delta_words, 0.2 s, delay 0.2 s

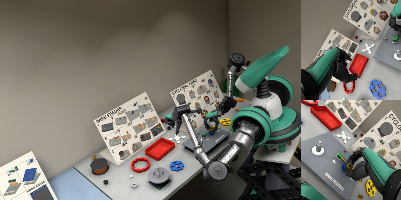R 244 1080 1554, 0 100 -1, -84 1 55, 25, tips 15 27 124, 24 67 126, 6 67 125, -10 43 56, -22 42 51. L 19 963 1413, -16 98 6, 25 10 -96, 33, tips 15 -14 124, 15 -79 126, 7 -44 74, -10 -41 66, -21 -39 59. Base. Camera 1169, -6 48 88, 99 12 0

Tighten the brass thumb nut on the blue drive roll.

R right 1 away 1 ccw 52 open 4t500498500i500502500m500501500r500497508l501497507 L right 0 open 1t500500501i500500500m500499499r500500500l500500500 B500500500
